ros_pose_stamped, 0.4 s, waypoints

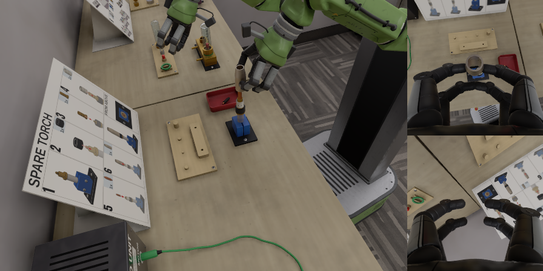R 632 -244 210, 56 -4 -83, 58 74 35, 30, tips 19 -23 131, 18 23 131, -18 23 130, -18 -23 131. L 529 -6 192, 51 -22 -83, -40 -92 0, 20, tips 18 17 131, 18 -20 131, -18 -5 131, -18 5 131. Base. Camera 828 455 640, -22 -62 -75, -88 46 -12
right_pose: {position: {x: 0.6323, y: -0.2441, z: 0.2100}, orientation: {x: 0.351, y: 0.890, z: 0.088, w: 0.277}}
right_gripper: {position: 0.0303}
right_thumb: {thumb_x: 0.0189, thumb_y: -0.0230, thumb_z: 0.1312}
right_index: {index_x: 0.0184, index_y: 0.0233, index_z: 0.1309}
right_middle: {middle_x: -0.0184, middle_y: 0.0228, middle_z: 0.1305}
right_ring: {ring_x: -0.0184, ring_y: -0.0227, ring_z: 0.1308}
left_pose: {position: {x: 0.5293, y: -0.0061, z: 0.1920}, orientation: {x: 0.937, y: -0.196, z: 0.284, w: 0.058}}
left_gripper: {position: 0.0204}
left_thumb: {thumb_x: 0.0182, thumb_y: 0.0165, thumb_z: 0.1307}
left_index: {index_x: 0.0184, index_y: -0.0199, index_z: 0.1310}
left_middle: {middle_x: -0.0184, middle_y: -0.0050, middle_z: 0.1308}
left_ring: {ring_x: -0.0184, ring_y: 0.0053, ring_z: 0.1312}
base: {forward: 0.0000, left: 0.0000, turn_left: 0.000}

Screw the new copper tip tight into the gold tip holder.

right_pose: {position: {x: 0.6340, y: -0.2493, z: 0.2098}, orientation: {x: 0.350, y: 0.888, z: 0.088, w: 0.286}}
right_gripper: {position: 0.0305}
right_thumb: {thumb_x: 0.0189, thumb_y: -0.0236, thumb_z: 0.1309}
right_middle: {middle_x: -0.0184, middle_y: 0.0226, middle_z: 0.1303}
right_ring: {ring_x: -0.0184, ring_y: -0.0226, ring_z: 0.1307}
left_pose: {position: {x: 0.5247, y: -0.0206, z: 0.1874}, orientation: {x: 0.933, y: -0.211, z: 0.284, w: 0.065}}
left_gripper: {position: 0.0053}
left_thumb: {thumb_x: 0.0188, thumb_y: 0.0085, thumb_z: 0.1259}
left_index: {index_x: 0.0144, index_y: -0.0079, index_z: 0.1259}
left_middle: {middle_x: -0.0184, middle_y: 0.0069, middle_z: 0.1236}
left_ring: {ring_x: -0.0184, ring_y: -0.0067, ring_z: 0.1240}
base: {forward: -0.0001, left: 0.0000, turn_left: 0.000}
